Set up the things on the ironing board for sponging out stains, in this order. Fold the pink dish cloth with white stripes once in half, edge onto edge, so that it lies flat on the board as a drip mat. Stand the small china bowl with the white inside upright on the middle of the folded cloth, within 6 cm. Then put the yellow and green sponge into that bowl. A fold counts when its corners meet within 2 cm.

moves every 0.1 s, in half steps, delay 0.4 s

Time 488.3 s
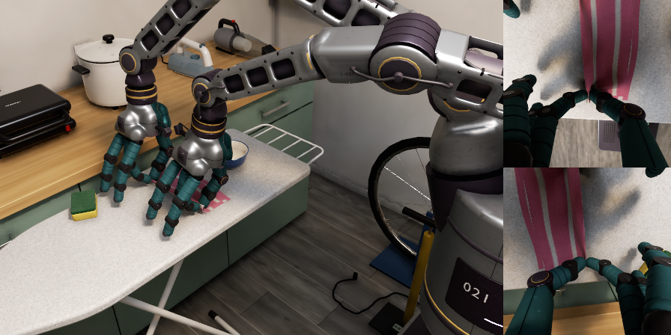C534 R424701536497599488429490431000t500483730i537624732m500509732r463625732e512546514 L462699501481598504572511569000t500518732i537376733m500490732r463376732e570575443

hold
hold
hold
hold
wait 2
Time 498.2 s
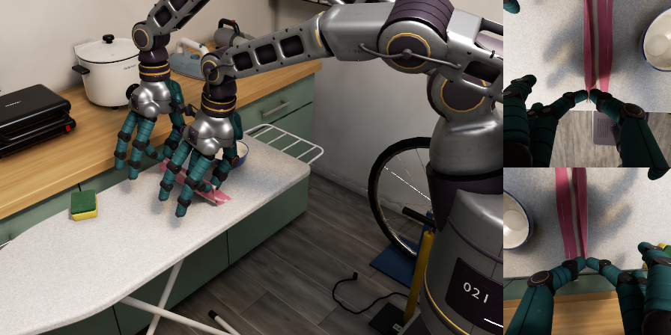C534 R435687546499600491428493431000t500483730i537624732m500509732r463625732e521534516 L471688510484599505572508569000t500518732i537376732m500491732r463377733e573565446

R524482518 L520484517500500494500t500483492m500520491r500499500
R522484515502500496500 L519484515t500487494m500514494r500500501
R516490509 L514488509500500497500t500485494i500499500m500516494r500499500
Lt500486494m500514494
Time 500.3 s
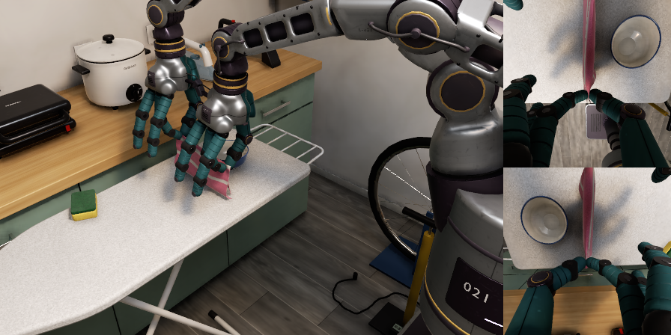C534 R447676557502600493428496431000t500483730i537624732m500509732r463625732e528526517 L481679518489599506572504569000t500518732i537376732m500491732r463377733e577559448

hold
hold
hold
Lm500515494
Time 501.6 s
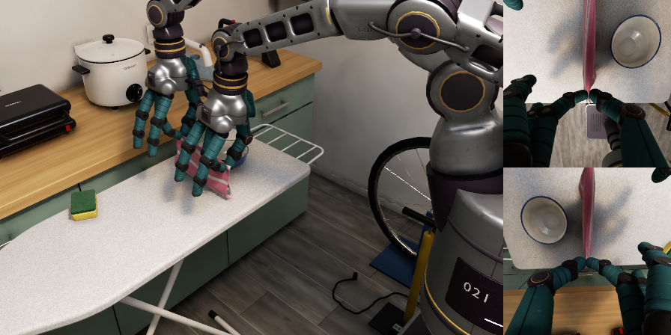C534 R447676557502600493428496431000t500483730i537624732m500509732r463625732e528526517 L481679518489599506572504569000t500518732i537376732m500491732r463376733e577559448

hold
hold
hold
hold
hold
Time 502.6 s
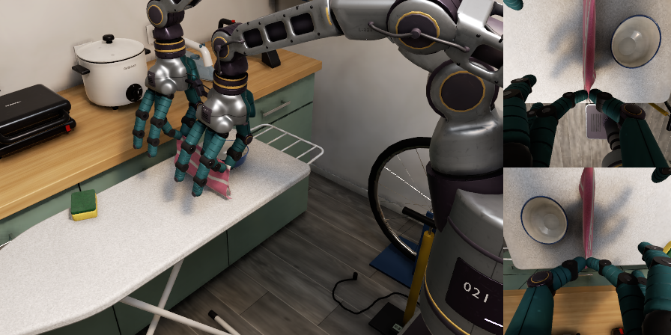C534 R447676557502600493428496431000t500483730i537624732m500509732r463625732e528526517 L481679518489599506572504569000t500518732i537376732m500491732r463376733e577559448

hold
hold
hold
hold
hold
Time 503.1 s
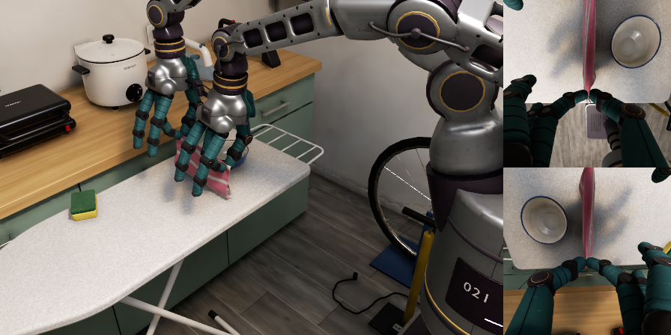C534 R447676557502600493428496431000t500483730i537624732m500509732r463625732e528526517 L481679518489599506572504569000t500518732i537376732m500491732r463376733e577559448

hold
hold
hold
hold
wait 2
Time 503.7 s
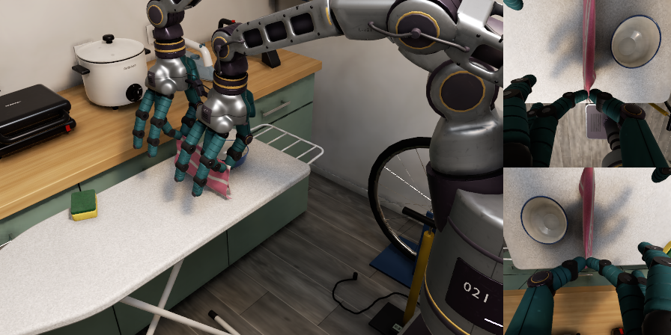C534 R447676557502600493428496431000t500483730i537624732m500509732r463625732e528526517 L481679518489599506572504569000t500518732i537376732m500491732r463376733e577559448

Lt500485493m500516493
Lt500486494m500514494
hold
hold
hold
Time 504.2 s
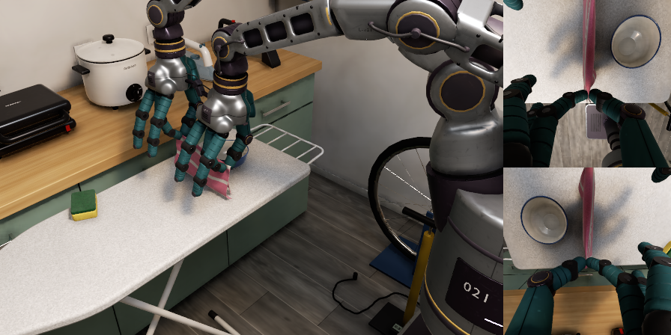C534 R447676557502600493428497431000t500483730i537624732m500509732r463625732e528526517 L481679518489599506572504569000t500518732i537376732m500491732r463376733e577559448

hold
hold
hold
hold
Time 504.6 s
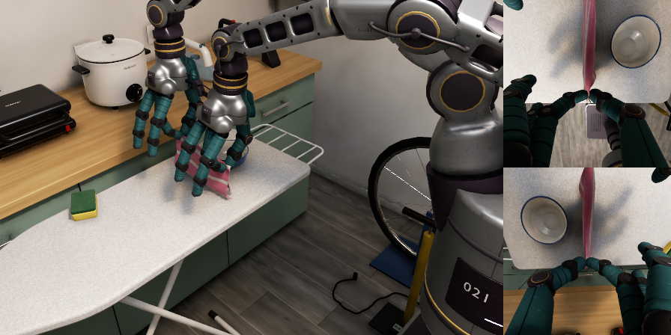C534 R447676557502600493428496431000t500483730i537624732m500509732r463625732e528526517 L481679518489599506572504569000t500518732i537376732m500491732r463376733e577559448

hold
hold
hold
hold
hold
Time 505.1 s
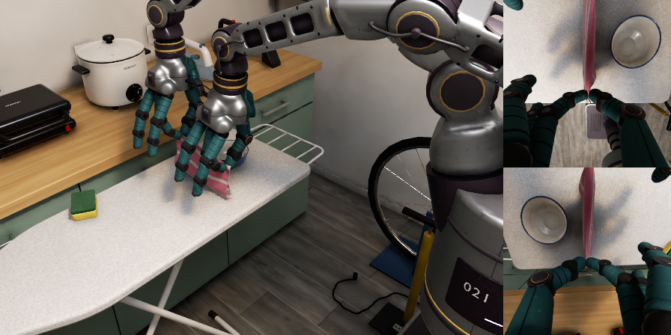C534 R447676557502600493428496431000t500483730i537624732m500509732r463625732e528526517 L481679518489599506572504569000t500518732i537376732m500491732r463376733e577559448

hold
hold
hold
hold
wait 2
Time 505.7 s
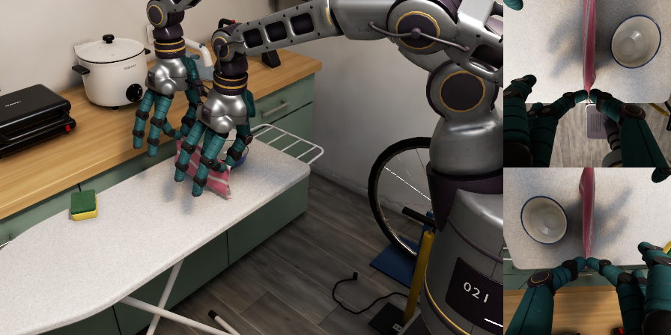C534 R447676557502600493428496431000t500483730i537624732m500509732r463625732e528526517 L481679518489599506572504569000t500518732i537376732m500491732r463376733e577559448

Lt500484493m500518492r500499499
Li500501501m500517493r500501500
Lt500486494m500514494
Lr500500501
Lt500485494m500516494r500499500
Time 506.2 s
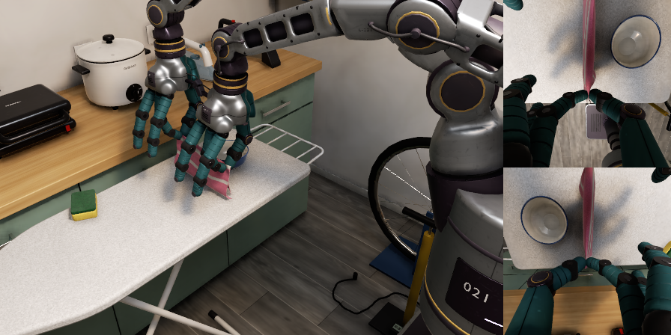C534 R447676557502600493428496430000t500483730i537624732m500509732r463625732e528526517 L481679518489599506572504569000t500518732i537376732m500491732r463376733e577559448

Li500499500
Lt500486494m500514494
hold
hold
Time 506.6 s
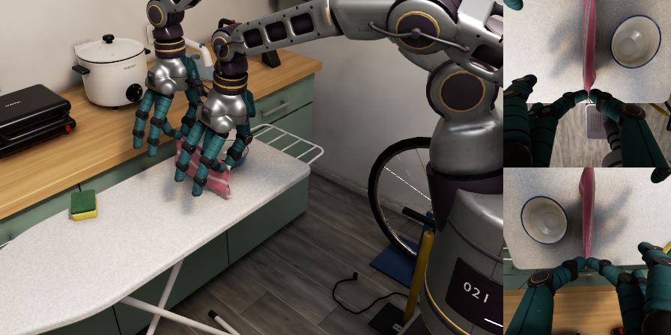C534 R447676557502600493428496431000t500483730i537624732m500509732r463625732e528526517 L481679518489599506572504569000t500518732i537377733m500491732r463377733e577559448

hold
hold
Lt500484493m500517493
Lt500486494i500501500m500514494
hold
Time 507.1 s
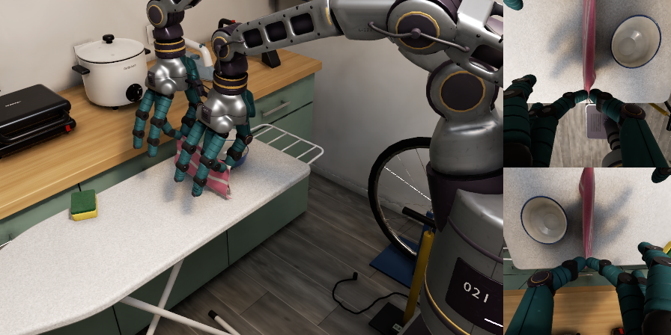C534 R447676557502600493428496431000t500483730i537624732m500509732r463625732e528526517 L481679518489599506572504569000t500518733i537375733m500491732r463376733e577559448

hold
Lt500485494i500499499m500515494
Lt500486494m500514494
Lt500485493m500516493
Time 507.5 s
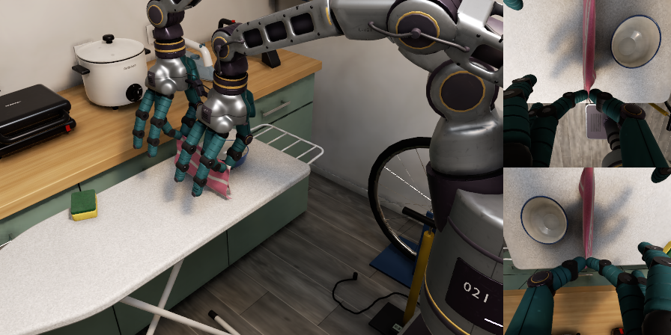C534 R447676557502600493428496431000t500483730i537624732m500509732r463625732e528526517 L481679518489599506572504569000t500518733i537376733m500491732r463376733e577559448

Lt500486494m500514494
hold
Lt500485493m500516493
Li500501501
L506490500t500486494m500514494
L504482499
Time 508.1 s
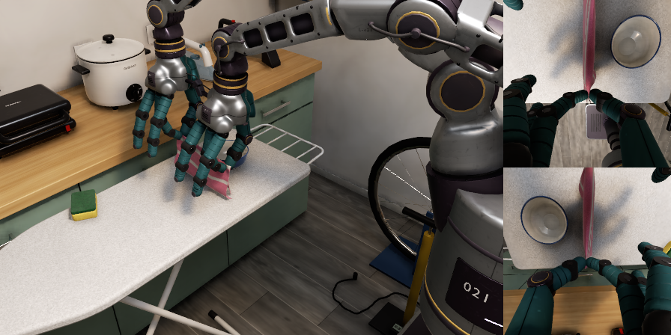C534 R447676557502600493428496431000t500483730i537624732m500509732r463625732e528526517 L481679518489599506572504569000t500518733i537376732m500491732r463376733e577559448

L503480500
hold
Li500499499
hold
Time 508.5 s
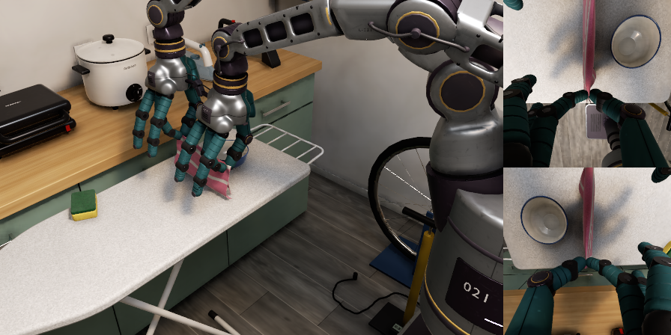C534 R447676557502600493428496431000t500483730i537624732m500509732r463625732e528526517 L481678518489599506572504569000t500518732i537376732m500491732r463376733e577559448

Lt500482492m500519491
Lt500480491m500523489
Lt500477489m500527487
Lt500475488m500530485
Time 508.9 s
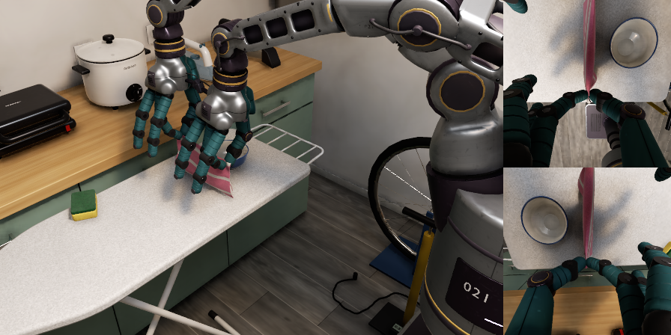C534 R447676557502600492428496430000t500483730i537624732m500509732r463625732e528526518 L481676518489599507572503569000t500518733i537377733m500491732r463376733e577557448

Lt500473487m500532483
Lt500472486m500534482
Lt500474488i500501501m500531484r500501500
Lt500473487m500532483
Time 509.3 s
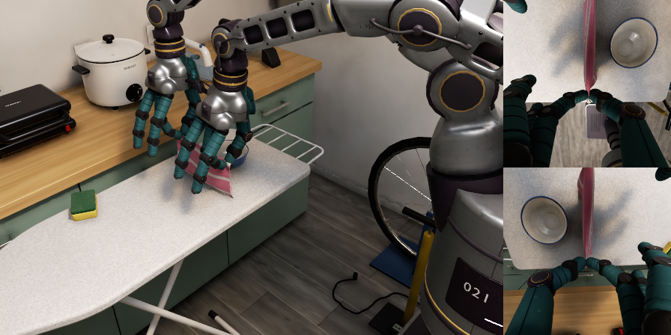C534 R447676557502600493428496430000t500483730i537624732m500509732r463625732e528526518 L481676518489599507572503569000t500518732i537376732m500491732r463376733e577557448

Lt500476489m500528486
Lt500478490i500501500m500525488
Lt500481491i500502500m500521490r500501500
Lt500485494i500502501m500515494r500502501
Lt500484493i500500501m500517493r500500501
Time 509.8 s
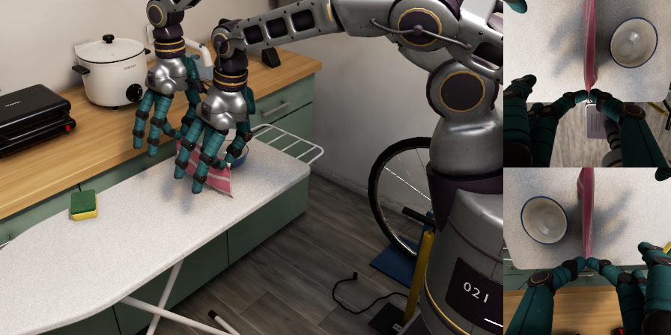C534 R447676557502600493428496430000t500483730i537624732m500509732r463625732e528526518 L481676518489599507572503569000t500518732i537376732m500491732r463377733e577557448

hold
Lt500485493m500516493
Li500500499m500515494r500500499
Lt500483493i500499499m500518493
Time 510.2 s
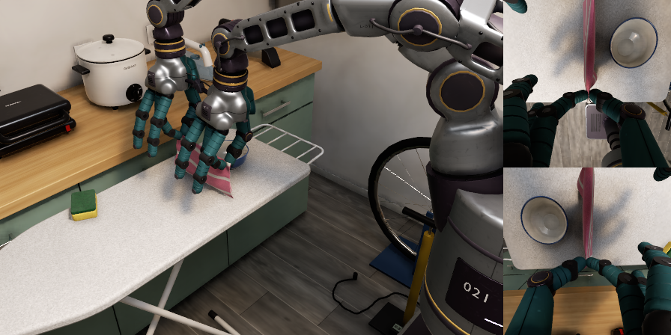C534 R447676557502600492428496430000t500483730i537624732m500509732r463625732e528526518 L481676518489599507572503569000t500518733i537378733m500491732r463378733e577557448

Lt500481491m500521490r500498499
Lt500478490m500525488
Lr500499500
Lt500481491i500501500m500521490r500502501
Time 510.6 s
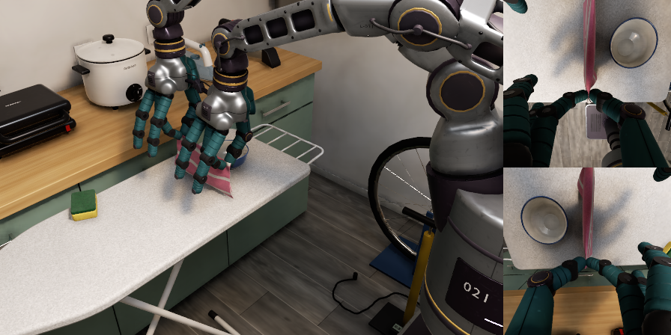C534 R447676557502600493428496430000t500483730i537624732m500509732r463625732e528526517 L481676518489599507572503569000t500518733i537378734m500491732r463378734e577557448

hold
Lt500478490i500499500m500525488r500501500
Lt500482492i500501501m500519491r500502501
Lt500486494m500514495r500501500
Li500501500
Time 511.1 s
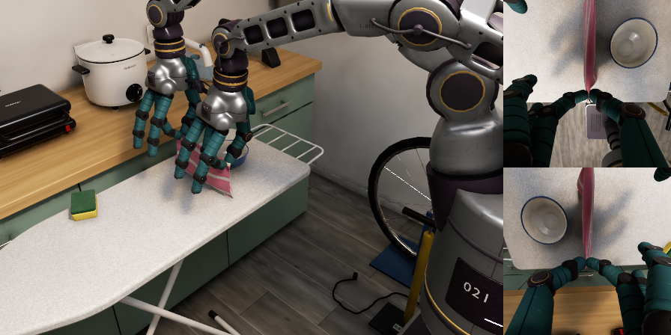C534 R447676557502600493428496430000t500483730i537624732m500509732r463625732e528526518 L481676518489599507572503569000t500518732i537378733m500491732r463377733e577557448

Li500499499r500499499
Lm500514494r500498499
hold
Lt500484493i500499499m500517493r500498499
Lt500485494i500499500m500515494r500499500
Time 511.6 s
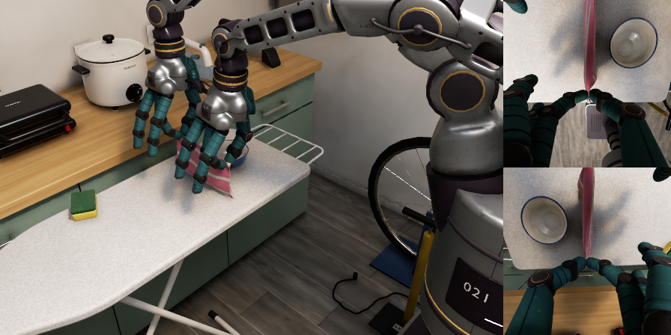C534 R447676557502600493428496430000t500483730i537624732m500509732r463625732e528526518 L481676518488599507572503569000t500518733i537378734m500491732r463379733e577557448

Lt500482492m500519491
Lt500485493i500501501m500516493r500501501
Li500501500m500515494r500501500
Lt500482492m500519491
L504498499t500485493m500516493
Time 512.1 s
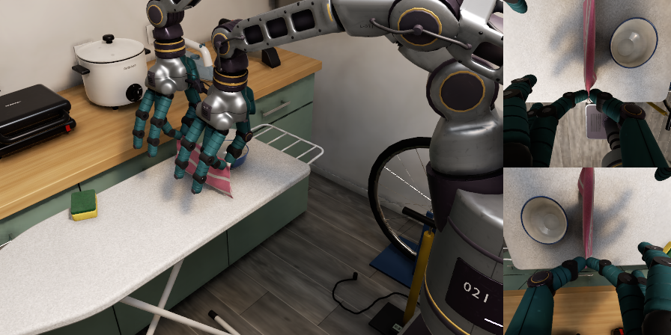C534 R447676557502600493428496430000t500483730i537624732m500509732r463625732e528526517 L481676518489599507572503569000t500518733i537376732m500491732r463376732e577557448

R504498499 L504506499t500486494m500514495
R504500499 L503512497
R501506499 L503516497497500500500
R500510497500500503500 L501514499i500499500r500499500
R500514497 L500514497497500503500
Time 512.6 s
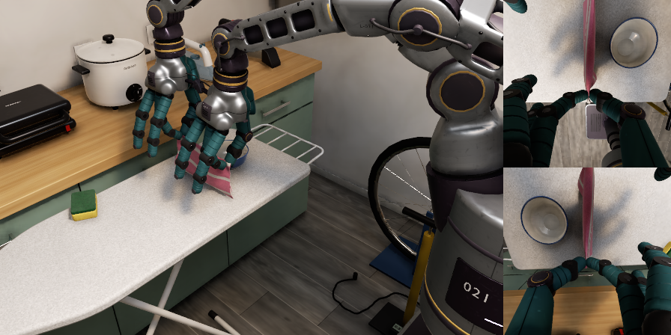C534 R447676557502600493428496430000t500483730i537624732m500509732r463625732e528526517 L481676518489599507572503569000t500519733i537377732m500491732r463377733e577557448

R498516494500502503500 L498514491t500485493m500516493
R488520484 L491516487t500486494m500514494
R480526478500500503500 L484520479498500504500t500483493m500518493
R473530473 L480522478t500486494m500514494
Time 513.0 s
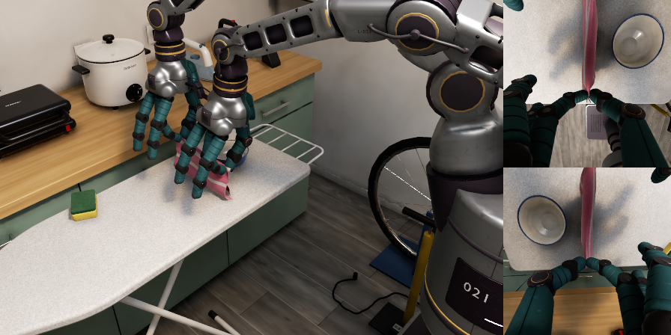C534 R447678556502600492428496430000t500483730i537625732m500509732r463625732e528527518 L480680517489599506572504569000t500519733i537377732m500491732r463377732e577559448

R476528473 L481520479t500483493m500518493
R475526472500500503500 L482518476500500503500t500485493i500502501m500516493r500502501
R476526473 L482518476498500504500t500486494i500501500m500514494r500501500
R477526475501502504500 L482522476t500483493m500518493
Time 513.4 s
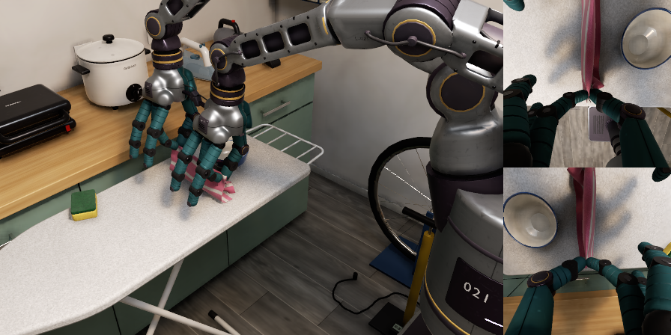C534 R444683553501600491428494431000t500483730i537624732m500509732r463625732e525530518 L478685515487599505572506569000t500519733i537376732m500491732r463376732e576562448

R476524473 L481522479498500504500t500481491i500499499m500521490r500499499
R476526473498500504500 L482520476t500483493i500499500m500518493r500499500
R477524475 L483518478t500485493m500516493
R483520481498500504500 L486518481498500504500t500482492m500519491
